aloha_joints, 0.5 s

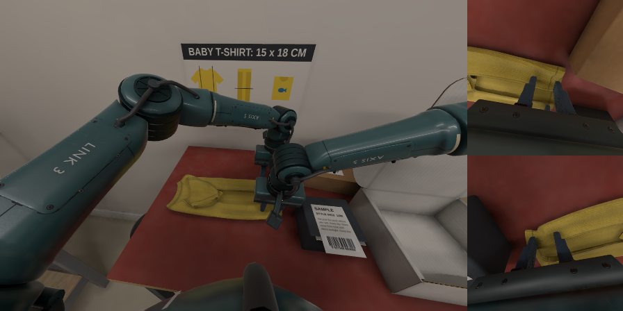R joints 111 25 -117 120 -94 64 -85, 389 -64 26, 20 3 -98, 1 100 3, 33. L joints 105 -7 -118 60 -54 79 57, 477 -62 40, -16 3 -99, -1 -100 -3, 33. Torso joints 280. Base. Head 7 38. Camera 115 10 421, 78 9 -61, 12 -99 0
[1.829, -0.127, -2.061, 1.052, -0.947, 1.380, 1.001, 0.30, 1.937, 0.440, -2.038, 2.100, -1.639, 1.122, -1.488, 0.30, 0.280, 0.000, 0.000, 0.000, 0.120, 0.659]

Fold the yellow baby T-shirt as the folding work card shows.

[1.807, -0.154, -2.082, 1.020, -0.942, 1.363, 0.991, 0.30, 1.933, 0.465, -2.052, 2.113, -1.657, 1.116, -1.495, 0.30, 0.280, 0.000, 0.000, 0.000, 0.120, 0.660]
